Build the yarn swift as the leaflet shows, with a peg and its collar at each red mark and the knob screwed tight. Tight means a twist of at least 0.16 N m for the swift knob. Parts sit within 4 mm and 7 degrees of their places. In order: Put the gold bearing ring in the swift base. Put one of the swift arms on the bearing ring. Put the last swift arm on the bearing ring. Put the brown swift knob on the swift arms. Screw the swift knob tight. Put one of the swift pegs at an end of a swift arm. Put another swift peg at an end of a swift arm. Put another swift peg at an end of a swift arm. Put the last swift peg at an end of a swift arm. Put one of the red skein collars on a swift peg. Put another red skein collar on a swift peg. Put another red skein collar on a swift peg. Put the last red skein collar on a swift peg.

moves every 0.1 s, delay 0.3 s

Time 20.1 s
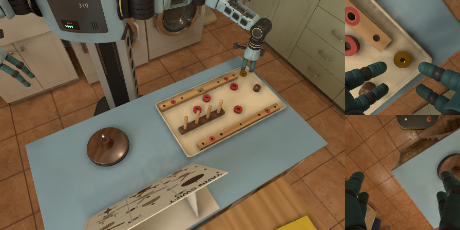C557 R370646383499600501600501492112t519434631i519566631m481566631r481434631e310624416 L592711458500600501531499595040t519528612i519472612m481472613r481528612e530638499

L498507501500479500500t500500499i500500499m500501500r500499500
L498507501500477500500t500500499m500501499r500500499
L498507501500477500500
L498508502500477500500
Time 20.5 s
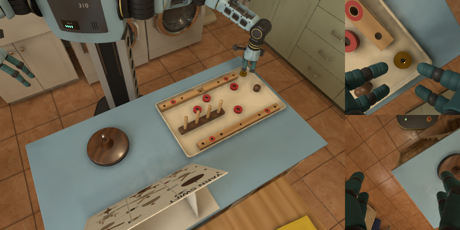C557 R370646383499600501600501492112t519434631i519566631m481566631r481434631e310624416 L592712458500600501520499598035t519526611i519474611m481474611r481526610e530638499

L498508502500477500500
L498508502500477500500
L498508502500478499500e498507501
L498509502499480499500
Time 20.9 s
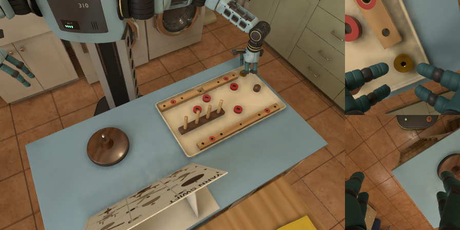C557 R370646383499600501600501492112t519434631i519566631m481566631r481434631e310624416 L591715458499600501492499600034t519525610i519475609m481475610r481525609e530639499

L497510502499485499500
L498512501500490500500
L498513501500495500500
L499513500
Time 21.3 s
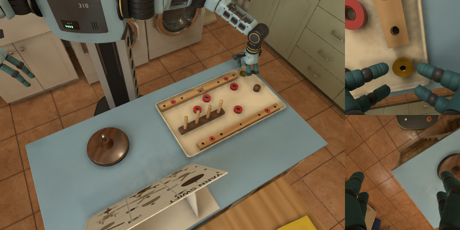C557 R370646383499600501600501492112t519434631i519566631m481566631r481434631e310624416 L591717458500600501471499596034t519525610i519475609m481475610r481525609e529641499

L499512500
L500509500
hold
L499502501
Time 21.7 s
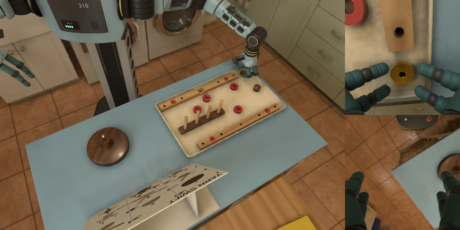C557 R370646383499600501600501492112t519434631i519566631m481566631r481434631e310624416 L590722458499600501462499593034t519525610i519475609m481475610r481525609e529643498

hold
Lm500499500
hold
hold
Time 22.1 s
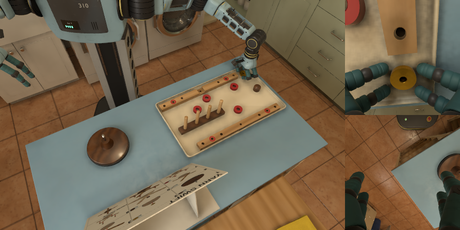C557 R370646383499600501600501492112t519434631i519566631m481566631r481434631e310624416 L590724458500600501462499593034t519525610i519475609m481475610r481525609e530643497

Lt500495500i500505500m500504500r500495500
hold
hold
Lt500495500i500505500m500505500r500495500
Lt500495500i500505500m500505500r500495500
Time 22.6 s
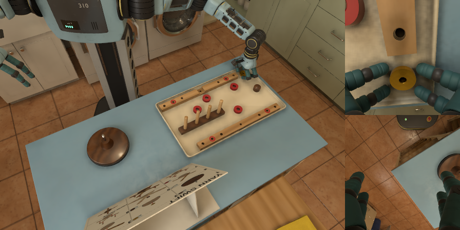C557 R370646383499600501600501492112t519434631i519566631m481566631r481434631e310624416 L590724458500600501462499593031t519523610i519476609m481476610r481524609e530643498

Lt500495500i500505500m500505500r500495500
Lt500495500i500505500m500505500r500495500
Lt500495500i500505500m500505500r500499500
Lt500500499i500500499m500503500
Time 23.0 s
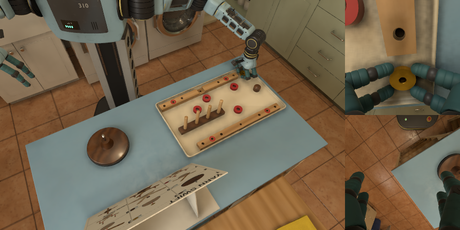C557 R370646383499600501600501492112t519434631i519566631m481566631r481434631e310624416 L590724458500600501462499593017t519517609i519483609m481482609r481517609e530643497

Lt500499498i500503498m500502498r500497498
L500500501t500498497i500504496m500504496r500494496
Lt500497498i500504497m500503497
Lt500499500i500502499m500501499r500497498
hold
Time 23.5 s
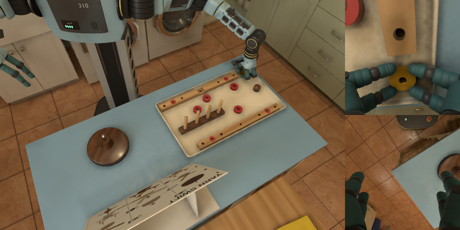C557 R370646383499600501600501492112t519434631i519566631m481566631r481434631e310624416 L590724458500600501462499593014t519515609i519484609m481485610r481517610e530643497

hold
hold
hold
hold
L499498501t500499499m500502499
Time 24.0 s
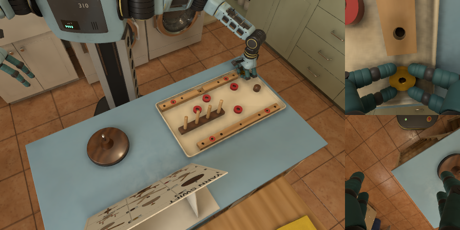C557 R370646383499600501600501492112t519434631i519566631m481566631r481434631e310624416 L590724458500600501462499593013t519514609i519485609m481485608r481515609e530643497

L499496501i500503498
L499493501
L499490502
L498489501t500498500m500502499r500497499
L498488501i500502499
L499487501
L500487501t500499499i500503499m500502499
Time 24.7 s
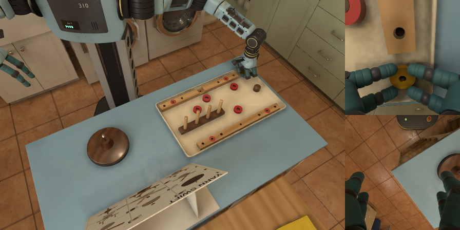C557 R370646383499600501600501492112t519434631i519566631m481566631r481434631e310624416 L590722458500600501462499593011t519513608i519486608m481486608r481514608e529642498

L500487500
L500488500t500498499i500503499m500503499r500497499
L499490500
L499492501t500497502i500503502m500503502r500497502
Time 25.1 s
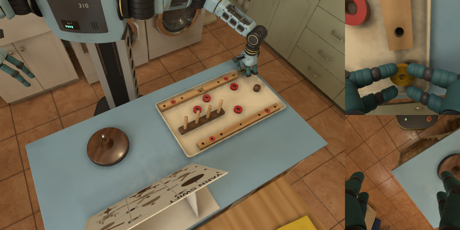C557 R370646383499600501600501492112t519434631i519566631m481566631r481434631e310624416 L590719458500600501462499593009t519512608i519487608m481487608r481513608e529641499

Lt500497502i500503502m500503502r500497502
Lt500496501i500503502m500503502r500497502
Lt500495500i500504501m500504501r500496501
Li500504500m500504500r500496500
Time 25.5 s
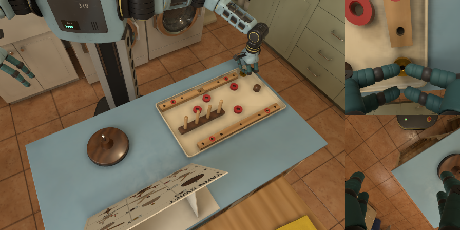C557 R370646383499600501600501492112t519434631i519566631m481566631r481434631e310624416 L590716458500600501462499593003t519510608i519490608m481490608r481510608e529640499

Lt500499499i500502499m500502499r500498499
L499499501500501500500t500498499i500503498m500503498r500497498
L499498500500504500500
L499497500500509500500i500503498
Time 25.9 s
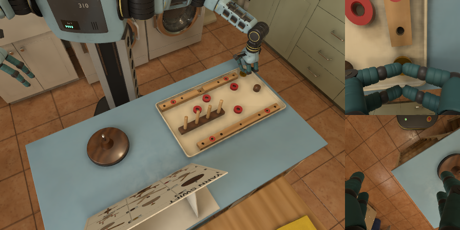C557 R370646383499600501600501492112t519434631i519566631m481566631r481434631e310624416 L590715458500600501462499593000t519506610i519493610m481493609r481506610e529640500

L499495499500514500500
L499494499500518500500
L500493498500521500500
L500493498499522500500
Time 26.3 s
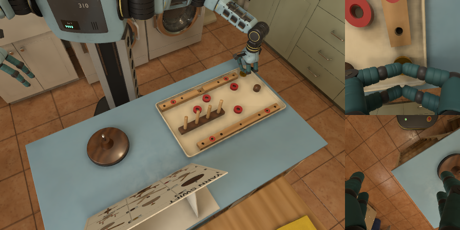C557 R370646383499600501600501492112t519434631i519566631m481566631r481434631e310624416 L590715458500600501470499595000t519506609i519493609m481493609r481506609e529640499

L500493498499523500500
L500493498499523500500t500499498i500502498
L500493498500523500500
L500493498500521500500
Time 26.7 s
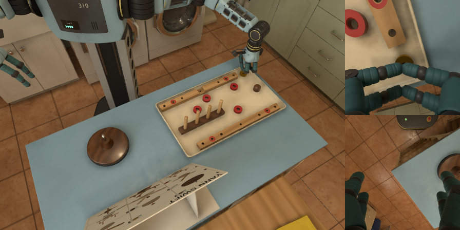C557 R370646383499600501600501492112t519434631i519566631m481566631r481434631e310624416 L591713457500600501493499600000t519506609i519493609m481493609r481506609e529639499

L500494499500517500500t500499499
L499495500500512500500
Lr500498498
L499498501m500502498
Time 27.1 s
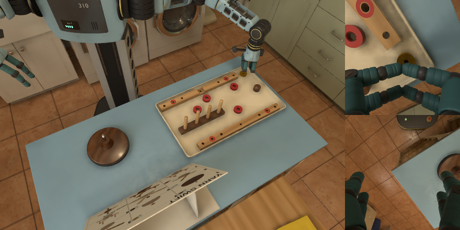C557 R370646383499600501600501492112t519434631i519566631m481566631r481434631e310624416 L591711456500600501514499599000t519506608i519493609m481493609r481506609e530638499

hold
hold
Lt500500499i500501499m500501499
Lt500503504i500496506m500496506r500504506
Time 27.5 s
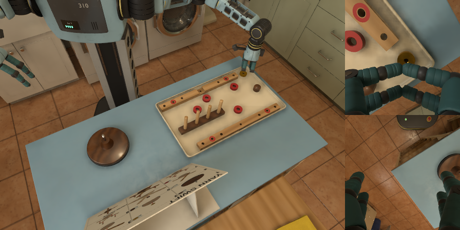C557 R370646383499600501600501492112t519434631i519566631m481566631r481434631e310624416 L591710456500600501522499597000t519506608i519493609m481493608r481506609e530637499

Lt500521519i500479519m500479519r500521519
Lt500544524i500455524m500456524r500545524
Lt500554517i500445517m500446517r500555517
Lm500457507
hold
Lt500508499i500489498m500489498r500511498
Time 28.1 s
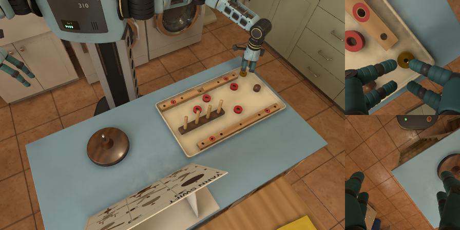C557 R370646383499600501600501492112t519434631i519566631m481566631r481434631e310624416 L591710456500600501522499597049t519535631i519469630m481469629r481531630e530637499

hold
Lt500497499i500503499m500503499r500497499
L499499500500503500500t500488500i500512500m500511500r500489500
L499500500500506500500
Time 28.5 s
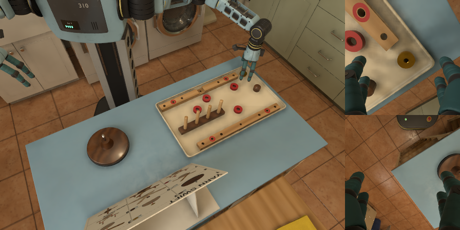C557 R370646383499600501600501492112t519434631i519566631m481566631r481434631e310624416 L591710456500600501522499598112t519566632i519434632m481435632r481565632e530637499

L499500500500512500500t500489500i500511500m500511500r500489500
L499500500500517500500t500490499i500510499m500510499r500490499
L499499499500520500500t500490499i500510499m500510499r500490499
L499499499499522500500t500489500i500510500m500510500r500490500
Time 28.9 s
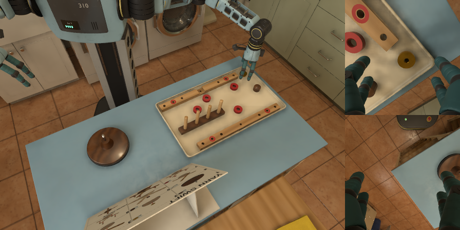C557 R370646383499600501600501492112t519434631i519566631m481566631r481434631e310624416 L591710456500600501526499597095t519555632i519444632m481444632r481556632e530637499

L500499499499523500500t500488500i500511500m500512500r500488500
L500499499500523499500t500487500i500512500m500512500r500488500e501502499
L500499499500523499500t500488500i500511500m500512500r500489500
L500498499500523500500t500495500i500512500m500511500r500489500
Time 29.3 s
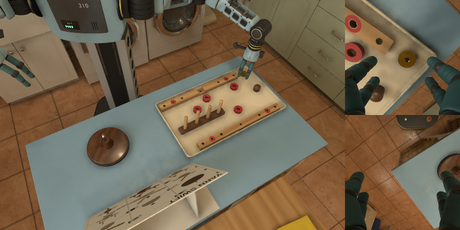C557 R370646383499600501600501492112t519434631i519566631m481566631r481434631e310624416 L591710456500600501549500587068t519541631i519457631m481457631r481543631e530637499

L500498499500523500500t500495500i500505500m500505500r500495500
L500499499500523500500i500505500m500505500r500495500
L499499499500523500500t500496499i500504499m500504499r500496499
L499499500500523500500t500499500i500503500m500503500r500497500
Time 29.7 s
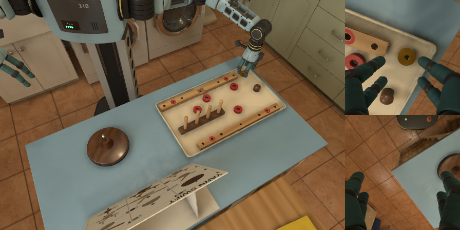C557 R370646383499600501600501492112t519434631i519566631m481566631r481434631e310624416 L591710455500600501567499574047t519531631i519468631m481468631r481532631e530637498

L499499500500523500500t500497499i500506499m500505499r500495499
L499499499500524500500t500500501i500501500m500500501r500499500
L500500499500523500500m500499500
L500500499500523500500i500498500r500502500
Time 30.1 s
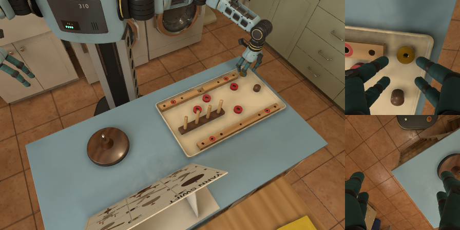C557 R370646383499600501600501492112t519434631i519566631m481566631r481434631e310624416 L591710454500600501584499554040t519528631i519472631m481472631r481528631e531637498

L500501499499520500500t500501500m500499500
L499502500499518499500r500501500
L499505500500514499500
L499506501500511499500
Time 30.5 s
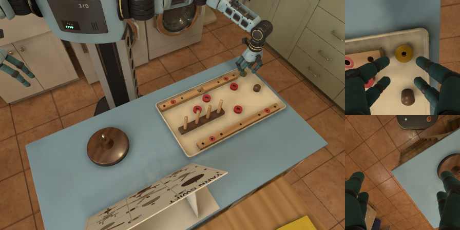C557 R370646383499600501600501492112t519434631i519566631m481566631r481434631e310624416 L592710454500600501595500531039t519528632i519473631m481472631r481527631e531637497

L499506500500507500500
L499505500500505500500
hold
L499501501
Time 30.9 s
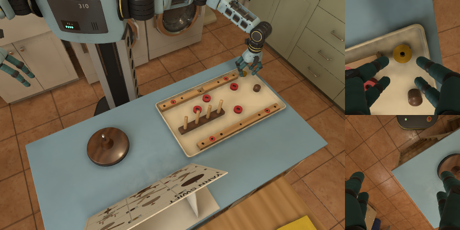C557 R370646383499600501600501492112t519434631i519566631m481566631r481434631e310624416 L592712454501600500599499515040t519528631i519472631m481472631r481528631e531637497

hold
hold
hold
L499501501
L499503501
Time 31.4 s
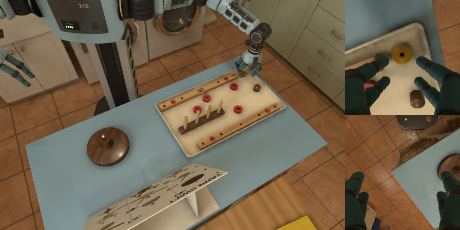C557 R370646383499600501600501492112t519434631i519566631m481566631r481434631e310624416 L592713453501600500599499513040t519528631i519472631m481472631r481528631e531637497

L499505500
L499507500e499506499
L498508500
L498509501
L499510501
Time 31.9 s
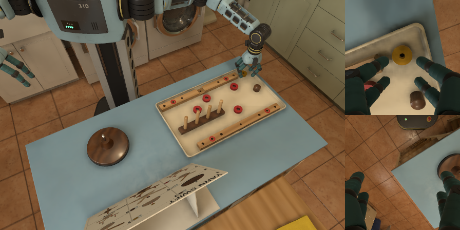C557 R370646383499600501600501492112t519434631i519566631m481566631r481434631e310624416 L591714453501600500599499513040t519528631i519472631m481472631r481528631e531637497

L499510502
L499508501
L499506501
hold
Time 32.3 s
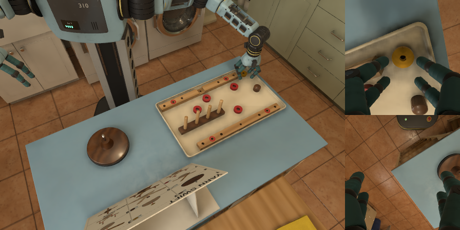C557 R370646383499600501600501492112t519434631i519566631m481566631r481434631e310624416 L591717453501600500599499513040t519528631i519472631m481472631r481528631e531639496

hold
Lt500499500
hold
hold
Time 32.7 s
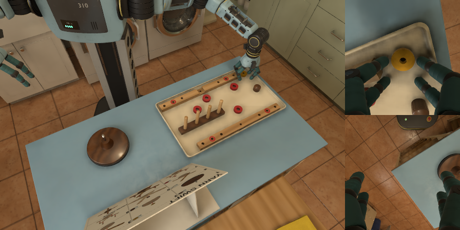C557 R369646383500600501600501492112t519434631i519566631m481566631r481434631e310624416 L591719453501600500599499513040t519529631i519472631m481472631r481528631e531640496

Lt500495500i500504500m500505500r500495500
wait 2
Li500504500r500496500
Lt500494500i500504500r500496500
Li500504500m500501500r500496500
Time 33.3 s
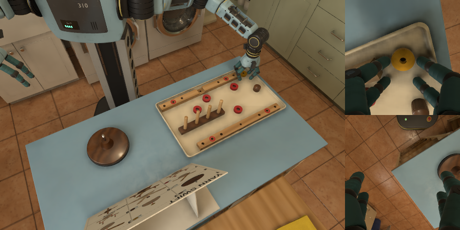C557 R369646383500600501600501492112t519434631i519566631m481566631r481434631e310624416 L591719453501600500599499512038t519529631i519475631m481472631r481524631e532640496

Li500499500r500496500
Lt500494499r500496500
Lt500493499m500501500r500496500
Lr500496500
Lm500501500r500496500
